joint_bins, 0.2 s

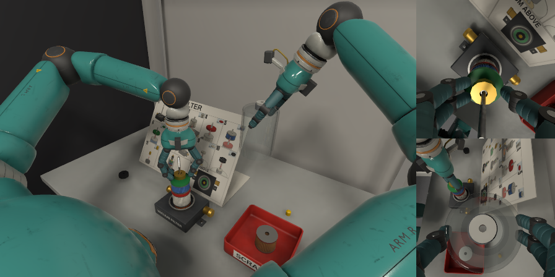R joints 117 66 -56 82 122 -94 57, 518 -122 335, 3 50 -87, 100 -5 0, 82, tips 0 -53 145, 12 47 146, -12 46 147. L joints 133 55 -92 112 -65 79 23, 414 62 153, -1 0 -100, 56 -83 0, 38, tips 0 28 146, 12 -27 146, -12 -27 147. Torso joints 426. Base. Camera 0 -261 563, 76 43 -50, 49 -87 0

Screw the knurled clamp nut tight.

127 128 128 128 128 128 128 136 128 128 128 128 128 128 128 128 128 135 127 117 128 132 121 215 78 128 128 128 128 128 128 128 128 128 129 128 128 128
